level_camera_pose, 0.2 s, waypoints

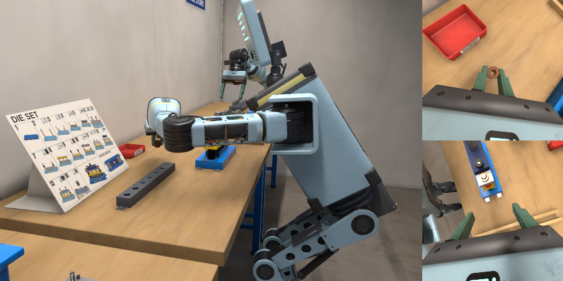R 96 173 1643, -19 88 -44, -92 0 39, 84. L -220 348 1424, -19 80 57, 95 0 31, 23. Base. Camera 420, 0 23 97, 100 -2 0
R524543661481588456408500539084 L445587606481580557595500531023 B500500500

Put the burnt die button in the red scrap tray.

L444587606480580557595500533014
